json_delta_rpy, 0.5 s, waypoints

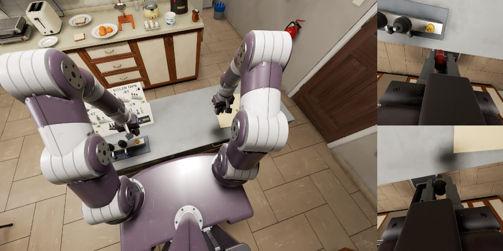R 372 -296 1067, 0 0 -100, 0 -100 0, 24. L 371 169 1058, 0 -1 -100, 0 -100 1, 24. Base. Camera 3 -16 1714, 45 -13 -89, -27 -96 0

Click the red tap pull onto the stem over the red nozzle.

{"right": {"position": {"x": 0.2, "y": -0.1, "z": 0.0}, "rotation": {"roll": 0.1, "pitch": -0.1, "yaw": 0.0}, "grip": 0.19}, "left": {"position": {"x": 0.1, "y": -0.1, "z": 0.0}, "rotation": {"roll": 0.1, "pitch": 0.0, "yaw": 0.0}, "grip": 0.19}, "base": {"forward": -1.4, "left": 132.7, "turn_left": 0.0}}
